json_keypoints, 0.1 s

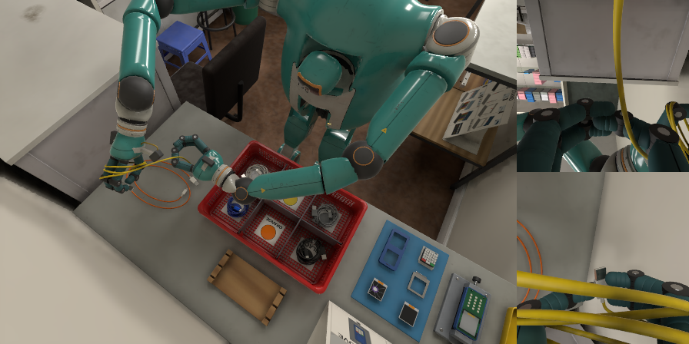R 680 -250 1026, 68 8 -73, 70 24 68, 9, tips 0 -15 128, 12 11 130, -12 11 131. L 509 -242 1010, 0 -99 14, 100 0 1, 0, tips 0 -1 125, 12 4 128, -12 4 128. Base. Camera 707 174 1620, -37 -26 -89, -56 83 -1
{"right": {"points": [598.6, -259.1, 1113.2, 670.0, -253.0, 1015.9, 690.1, -246.3, 1035.2], "thumb": [0.0, -14.7, 128.2], "index": [11.5, 10.8, 130.5], "middle": [-11.5, 11.3, 130.7]}, "left": {"points": [508.8, -122.9, 993.0, 519.2, -241.7, 1009.9, 499.2, -241.7, 1009.7], "thumb": [0.0, -1.2, 124.9], "index": [11.5, 4.0, 127.6], "middle": [-11.5, 3.6, 128.1]}, "base": [0.0, 0.0, 0.000]}

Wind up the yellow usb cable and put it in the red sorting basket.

{"right": {"points": [599.7, -249.5, 1122.2, 672.9, -205.7, 1037.2, 686.2, -203.8, 1052.0], "thumb": [0.0, -12.7, 127.3], "index": [11.5, 8.3, 128.8], "middle": [-11.5, 8.6, 129.2]}, "left": {"points": [508.7, -122.9, 992.8, 519.3, -241.6, 1009.7, 498.8, -241.7, 1009.6], "thumb": [0.0, -13.3, 115.1], "index": [11.5, 14.8, 119.6], "middle": [-11.5, 14.6, 119.8]}, "base": [-0.1, -0.1, 0.000]}
